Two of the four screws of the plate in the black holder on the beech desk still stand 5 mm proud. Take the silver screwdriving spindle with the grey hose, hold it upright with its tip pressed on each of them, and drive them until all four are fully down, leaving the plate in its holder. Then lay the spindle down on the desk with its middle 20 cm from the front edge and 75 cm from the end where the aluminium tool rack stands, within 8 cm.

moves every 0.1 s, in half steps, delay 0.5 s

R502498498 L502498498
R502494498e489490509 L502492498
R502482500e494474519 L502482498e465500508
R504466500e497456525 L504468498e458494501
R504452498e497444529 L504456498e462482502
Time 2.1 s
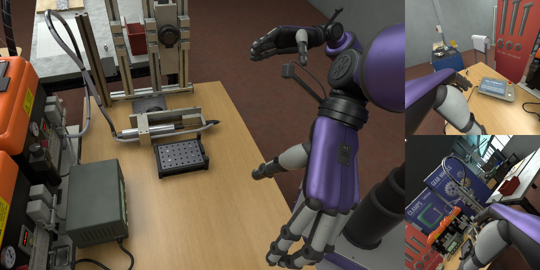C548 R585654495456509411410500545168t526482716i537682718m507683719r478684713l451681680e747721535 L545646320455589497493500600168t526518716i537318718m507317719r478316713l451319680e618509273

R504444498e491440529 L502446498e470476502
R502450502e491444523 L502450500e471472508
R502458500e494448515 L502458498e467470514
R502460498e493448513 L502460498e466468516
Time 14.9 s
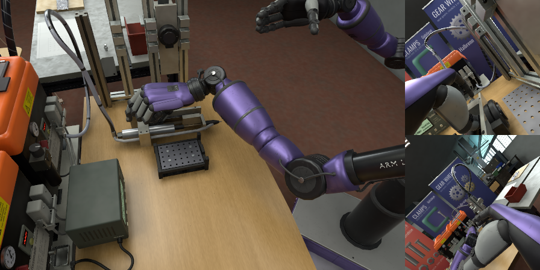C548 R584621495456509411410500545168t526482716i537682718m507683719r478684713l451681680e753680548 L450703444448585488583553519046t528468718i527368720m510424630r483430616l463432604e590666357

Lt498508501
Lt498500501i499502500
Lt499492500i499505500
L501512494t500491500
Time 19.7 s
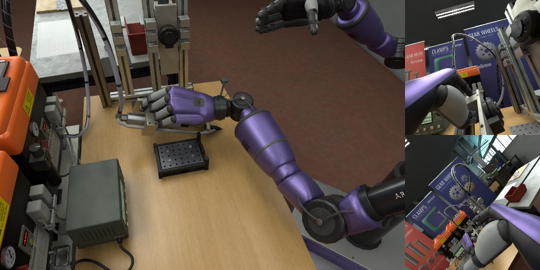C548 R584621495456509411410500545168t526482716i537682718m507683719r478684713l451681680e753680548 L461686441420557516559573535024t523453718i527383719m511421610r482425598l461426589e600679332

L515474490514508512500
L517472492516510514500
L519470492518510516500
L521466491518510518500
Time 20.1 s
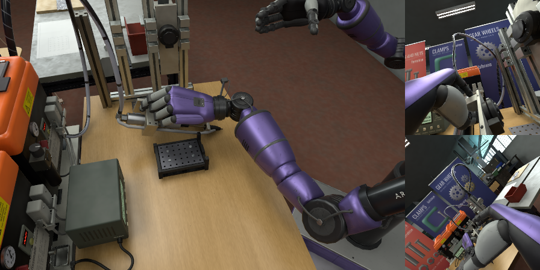C548 R584621495456509411410500545168t526482716i537682718m507683719r478684713l451681680e753680548 L461685441419556518558573536025t522453717i527383719m511421610r482425598l461426589e601680331

L523464489518510520500
L525460493519510522500
L527460493517510522500
L531460492515508524500
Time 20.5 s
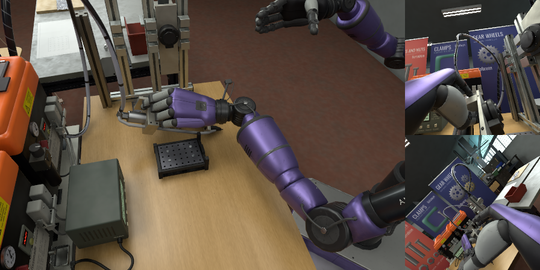C548 R584621495456509411410500544168t526482716i537682718m507683719r478684713l451681680e753680548 L463681441418549529557572541025t520453717i527384718m511421610r482425598l461426589e602681325

L533458492513506527500e492494497
L536456494509504525500
L534458494507502523500
L530464494507500521500
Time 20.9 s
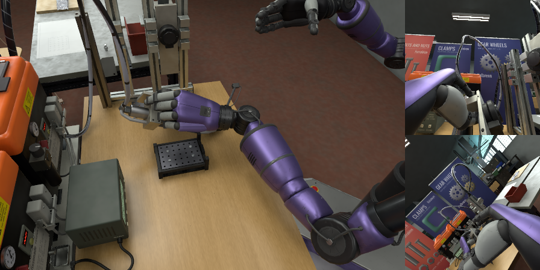C548 R584621495456509411410500544168t526482716i537682718m507683719r478684713l451681680e753680548 L467675440416535540552572546025t519454717i527384718m511421610r482425598l461426589e604682318

L524472495504500520500
L516478496504500516500
hold
hold
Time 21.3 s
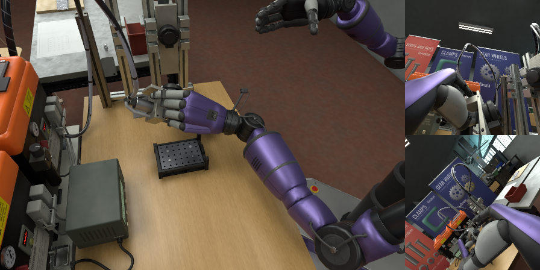C548 R584621495456509411410500544168t526482716i537682718m507683719r478684713l451681680e753680548 L473667440414521545544575549025t518454717i526385718m511421610r482425598l461426589e605682313

hold
hold
hold
L511480493501496510500
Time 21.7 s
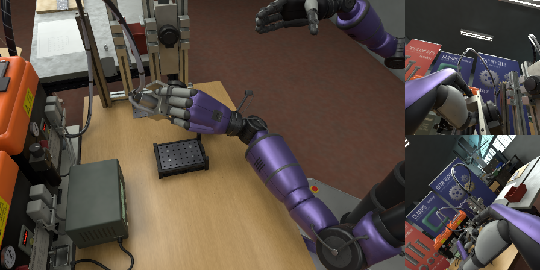C548 R584621495456509411410500545168t526482716i537682718m507683719r478684713l451681680e753680548 L476665440413516546541577550025t518454717i526385718m511421610r482425598l461426589e606682312

L521474489499496512500
L533466486500494516500
L540460483500494520500
L548458480501492524500
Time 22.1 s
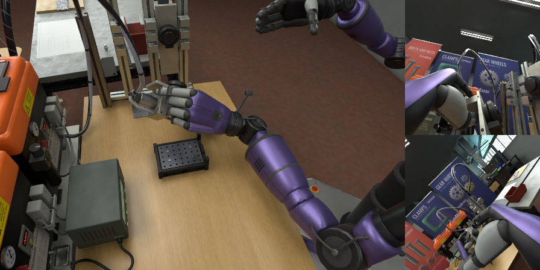C548 R584621495456509411410500545168t526482716i537682718m507683719r478684713l451681680e753680548 L476665440413516547541576550025t518454717i526385718m511421610r482425598l461426589e606682312

L552458476503490526500
L558458481505490528500
L561460485504490530500e495502527
L555464489503492528500e491500527
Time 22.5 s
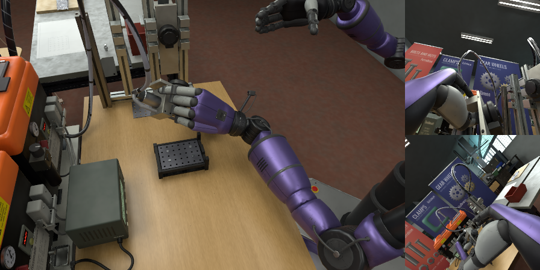C548 R584621495456509411410500544168t526482716i537682718m507683719r478684713l451681680e753680548 L481660437411512544535579550026t518455717i527386718m511421610r482425598l461426589e607683310

L547468490503494526500e493500527
L537474494503496522500e491498527
L528478495502498520500e487496526
L516484498502500516500e482494522
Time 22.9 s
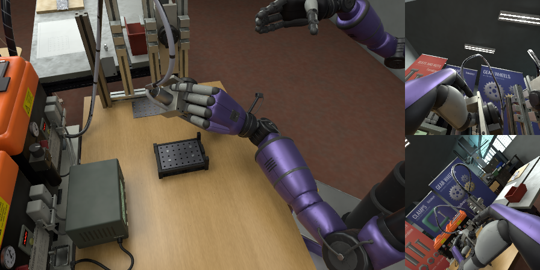C548 R584621495456509411410500544168t526482716i537682718m507683719r478684713l451681680e753680548 L492653433407499537520583552026t516456717i527387718m511421610r482425598l461426589e610685310

Le480492518
hold
hold
L516484502500504516500
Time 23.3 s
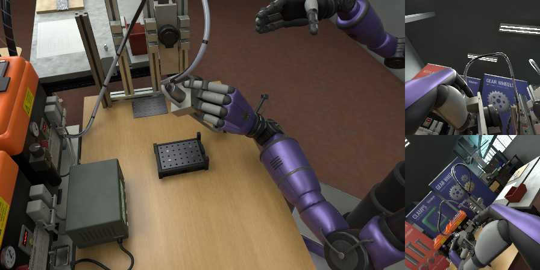C548 R584621495456509411410500544168t526482716i537682718m507683719r478684713l451681680e753680548 L499649431406490533510584553025t512455717i527387718m511421610r482425598l461426589e612686311

L525482505498504520500
L533478510497504523500
L542474515495504527500
L553472522494506531500
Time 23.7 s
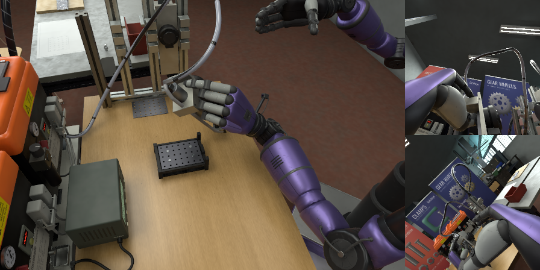C548 R584621495456509411410500545168t526482716i537682718m507683719r478684713l451681680e753680548 L499649431406490532509584553025t511455716i527387718m511421610r482425598l461426589e612686311

L557468525492508531500
L553454522494508531500
L544436517497510529500
L531416510499514524500
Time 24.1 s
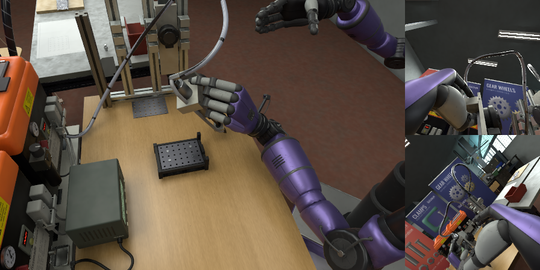C548 R584621495456509411410500545168t526482716i537682718m507683719r478684713l451681680e753680548 L505646433407484532502586551025t511455716i527387718m511421610r482425598l461426589e612686312

L521404508500516520500t521462492i502515495
L508404497500516520500
L494410485500514520500
L483416474498514520500
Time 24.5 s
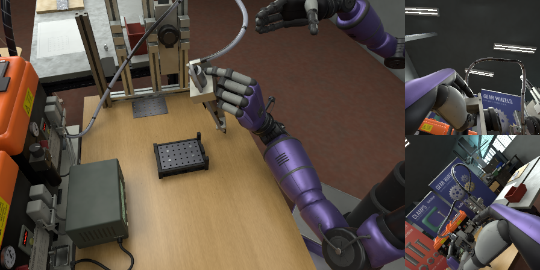C548 R584622495456509411410500545168t526482716i537682718m507683719r478684713l451681680e753681548 L515639438410473534490588546025t507458716i528392717m511421610r482425597l461426588e610685312

L476422469499514522500
L467448462497512523500
L459480459495510523500
L459504459494508521500
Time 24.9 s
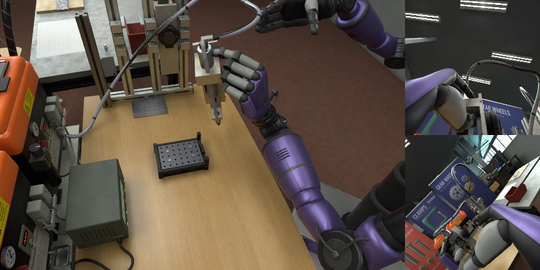C548 R584622495456509411410500545168t526482716i537682718m507683719r478684713l451681680e753680548 L516622438414466539485588544025t507458716i528393716m511421610r482425597l461426588e604680306

L467512464496508519500
L479508474497508512500
L486500484499506508500
L495490491
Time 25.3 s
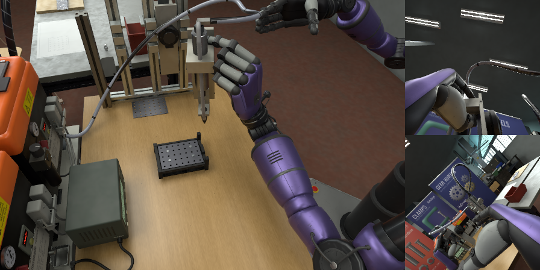C548 R584621495456509411411500545168t526482716i537682718m507683719r478684713l451681680e753681548 L509613431420459544476588540025t507458716i528393716m511421610r482425597l461426588e595672296

hold
L506484497
L506484497
hold
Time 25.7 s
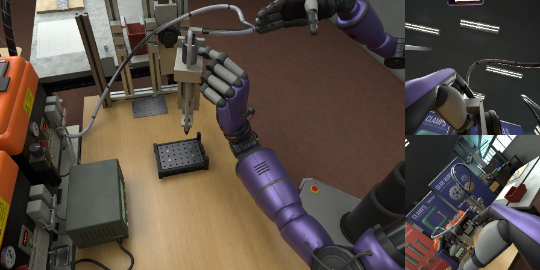C548 R584621495456509411411500545168t526482716i537682718m507683719r478684713l451681680e753681548 L503618425425453546468587537025t508458716i528393716m511421610r482425597l461426588e592668293

L504488498498508502500
L504494498496508502500
L505500495494508503500
L505504495494508501500
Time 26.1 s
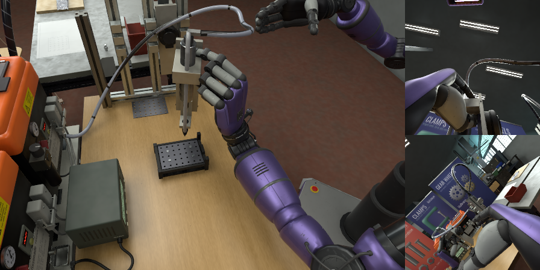C548 R584621495456509411410500544168t526482716i537682718m507683719r478684713l451681680e753680548 L503618425424454546469588537025t508458716i528393716m511421610r482425597l461426588e592668293

L504502498494508501500
L504498500494508501500
hold
L506486497
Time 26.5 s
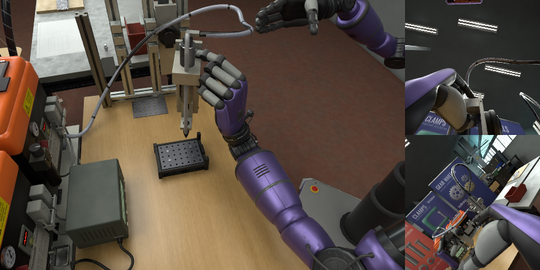C548 R584621495456509411410500545168t526482716i537682718m507683719r478684713l451681680e753680548 L502620425423456547470589534025t508458716i528393716m511421610r482425597l461426588e593667290

hold
hold
L504490496
L505494493
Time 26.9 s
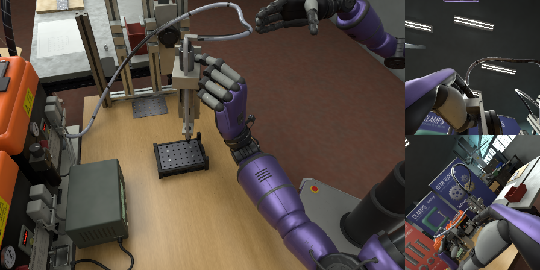C548 R584622495456509411410500544168t526482716i537682718m507683719r478684713l451681680e753680548 L502624425422461549473591530025t508458716i528393716m511421610r482425597l461426588e593667287

L507496495
L510492499
L510488499
hold
hold
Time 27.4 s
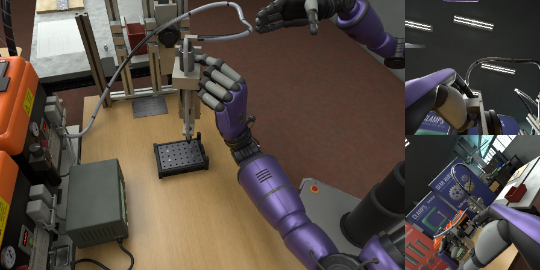C548 R584621495456509411410500545168t526482716i537682718m507683719r478684713l451681680e753680548 L502624425422461549473591530025t508458717i528393716m511421610r482425597l461426588e594667287

L504482498
hold
L508484499501506506500
L510488499
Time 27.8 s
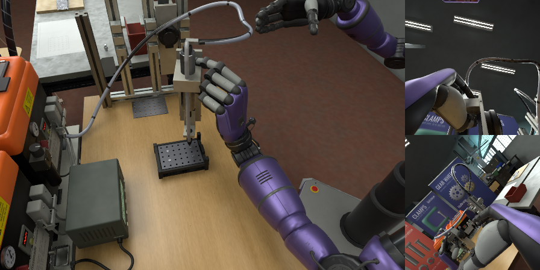C548 R584622495456509411410500545168t526482716i537682718m507683719r478684713l451681680e753680548 L503626425422461549473591530025t509458717i528393716m511421610r482425597l461426588e594667287

L512490499
L510490499
L508490499
L504494498
L504494498
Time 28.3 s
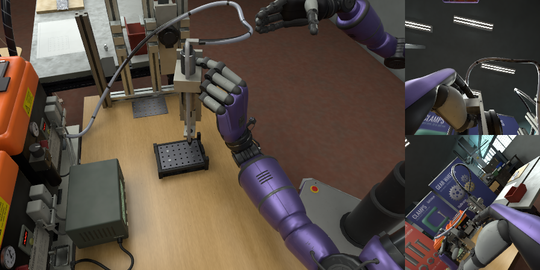C548 R584622495456509411410500545168t526482716i537682718m507683719r478684713l451681680e753680548 L504626425422461549473591530025t509458717i528393716m511421610r482425597l461426588e594668287

L504494498
hold
hold
hold
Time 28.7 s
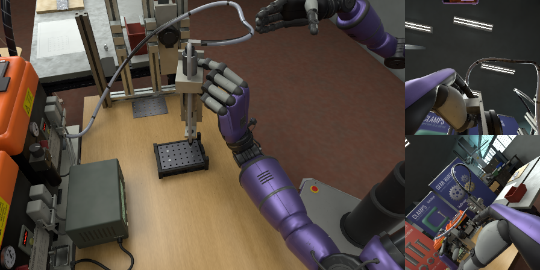C548 R584622495456509411410500545168t526482716i537682718m507683719r478684713l451681680e753680548 L504627425422460549472591530025t509458717i528393716m511421610r482425598l461426588e595668288

hold
hold
hold
hold
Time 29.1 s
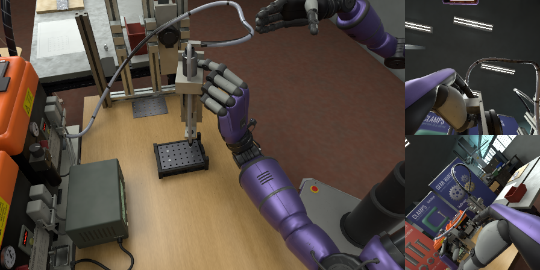C548 R584622495456509411410500545168t526482716i537682718m507683719r478684713l451681680e753680548 L504628425422460549472591530025t509458717i528392716m511421610r482425598l461426588e595668288

hold
L504486498
hold
hold
L504490498
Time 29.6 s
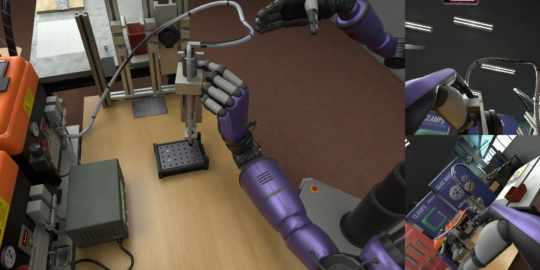C548 R584622495456509411410500545168t526482716i537682718m507683719r478684713l451681680e753681548 L504628425422461549472591530025t509458717i528393716m511421610r482425597l461426588e595668288

L504492498
L504494500
L504496500
L504498498
L504500498
hold
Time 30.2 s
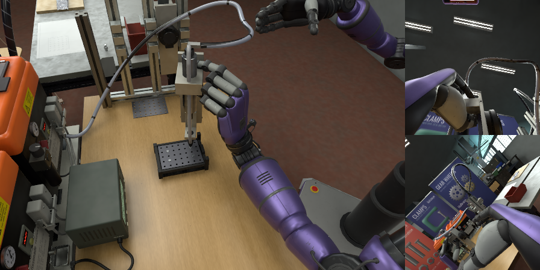C548 R584621495456509411410500545168t526482716i537682718m507683719r478684713l451681680e753680548 L504629425422460549472591530025t509458717i528392716m511421610r482425598l461426588e595668288

hold
L504486498
L504474498
L505462491
L506452485
L505458473
